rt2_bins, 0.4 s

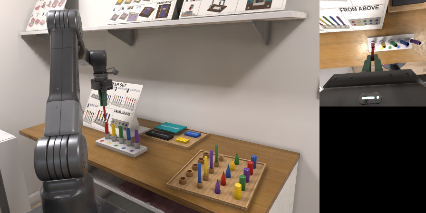R 520 392 208, 0 0 -100, 0 -100 0, 9. Base. Camera -267 -615 529, 74 61 -27, 63 -78 -4

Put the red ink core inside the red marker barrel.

0 129 127 122 128 128 128 239 128 128 128
